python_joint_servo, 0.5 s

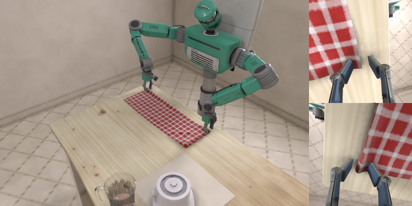R joints 103 53 52 127 -102 -63 -16, 370 -288 928, 0 0 -100, 100 1 0, 35. L joints 117 49 32 121 -84 -54 -30, 368 332 928, -14 -1 -99, -99 -2 14, 35. Torso joints 419. Base. Camera 1409 1129 2040, -50 -64 -58, -78 62 -2
right.servo_j([1.794, 0.928, 0.900, 2.224, -1.780, -1.104, -0.283])
right.gripper.move(0.035)
left.servo_j([2.039, 0.853, 0.567, 2.117, -1.465, -0.936, -0.527])
left.gripper.move(0.035)
torso.move(0.419)
base.move(0.000, 0.000, 0.000)

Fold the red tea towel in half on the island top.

right.servo_j([1.874, 0.996, 0.894, 2.374, -1.771, -1.165, -0.223])
right.gripper.move(0.042)
left.servo_j([2.154, 0.928, 0.536, 2.267, -1.487, -1.000, -0.461])
left.gripper.move(0.042)
